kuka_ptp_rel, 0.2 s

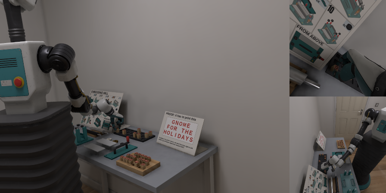R joints 34 -6 41 -36 -49 55, 608 -219 41, 0 0 -100, 82 -58 0, 9, tips 15 29 124, 15 64 125, 6 43 74, -10 40 66, -21 39 59. Torso joints 461. Base. Camera -1044 -725 595, 97 17 -20, 16 -98 -8

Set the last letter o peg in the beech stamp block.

PTP_REL {A1 0.19, A2 0.05, A3 -0.63, A4 -0.15, A5 0.36, A6 0.31}
GRIP(2.0)
SET_thumb({thumb_x -0.1, thumb_y 2.5, thumb_z 0.0})
SET_index({index_x 0.7, index_y -2.5, index_z 0.0})
